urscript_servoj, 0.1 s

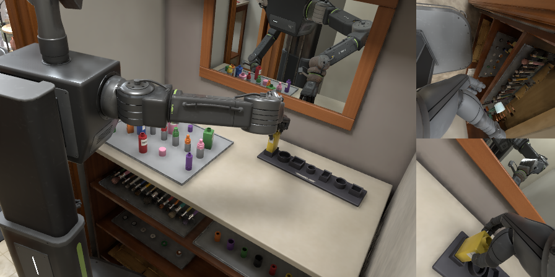R joints 91 76 -111 85 60 -41 43, 538 -531 921, -1 -10 -99, 95 -31 2, 41, tips 14 11 104, 20 65 105, 5 65 105, -9 36 47, -18 35 43. L joints -54 7 2 97 106 -50 55, 146 114 714, 64 -73 22, -5 25 97, 81, tips 13 10 103, 18 -89 104, 3 -90 105, -11 -90 102, -24 -88 86. Torso joints 744. Base. Camera -605 -594 1621, 80 23 -56, 32 -94 8
servoj([1.5871, 1.3338, -1.9378, 1.4800, 1.0519, -0.7151, 0.7563]) # right
rq_move(124) # right
set_thumb([0.014, 0.011, 0.104]) # right
set_index([0.020, 0.065, 0.105]) # right
set_middle([0.005, 0.065, 0.105]) # right
set_ring([-0.009, 0.036, 0.047]) # right
set_little([-0.018, 0.035, 0.043]) # right
servoj([-0.9457, 0.1231, 0.0402, 1.6951, 1.8587, -0.8640, 0.9685]) # left
rq_move(0) # left
set_thumb([0.013, 0.010, 0.103]) # left
set_index([0.018, -0.089, 0.104]) # left
set_middle([0.003, -0.090, 0.105]) # left
set_ring([-0.011, -0.090, 0.102]) # left
set_little([-0.024, -0.088, 0.086]) # left
set_torso([0.744])
set_base([0.000, 0.000, 0.0000])

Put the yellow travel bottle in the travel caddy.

servoj([1.5708, 1.3255, -1.9414, 1.4744, 1.0376, -0.6999, 0.7760]) # right
rq_move(172) # right
set_thumb([0.014, 0.026, 0.102]) # right
set_index([0.019, 0.057, 0.104]) # right
set_middle([0.005, 0.058, 0.103]) # right
set_ring([-0.009, 0.035, 0.047]) # right
set_little([-0.018, 0.034, 0.043]) # right
set_base([0.000, 0.000, 0.0004])
